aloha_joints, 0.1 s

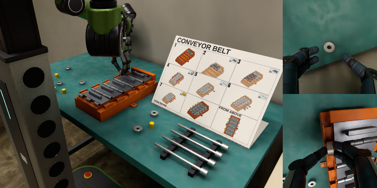R joints -37 -9 101 22 -76 125, 339 -3 923, 0 -22 -98, 0 -98 22, 9, tips 0 -12 145, 12 14 146, -12 14 146. L joints -4 20 62 -35 -68 -107, 605 234 901, -3 -5 -100, 50 86 -6, 47, tips 0 33 145, 12 -31 146, -12 -31 146. Torso joints 813. Base. Camera -366 -756 1379, 65 58 -50, 67 -75 0
[-0.074, 0.345, 1.087, -0.615, -1.192, -1.862, 0.38, 0.000, 0.033, 0.145, 0.012, -0.031, 0.146, -0.012, -0.031, 0.146, -0.654, -0.152, 1.771, 0.386, -1.333, 2.187, 0.07, 0.000, -0.012, 0.145, 0.012, 0.014, 0.146, -0.012, 0.014, 0.146, 0.813, 0.000, 0.000, 0.000]

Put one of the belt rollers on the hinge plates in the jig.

[-0.074, 0.345, 1.087, -0.615, -1.192, -1.862, 0.38, 0.000, 0.033, 0.145, 0.012, -0.031, 0.146, -0.012, -0.031, 0.146, -0.594, -0.188, 1.785, 0.477, -1.287, 2.104, 0.00, 0.000, -0.001, 0.140, 0.012, 0.005, 0.142, -0.012, 0.002, 0.142, 0.812, 0.000, 0.000, 0.000]
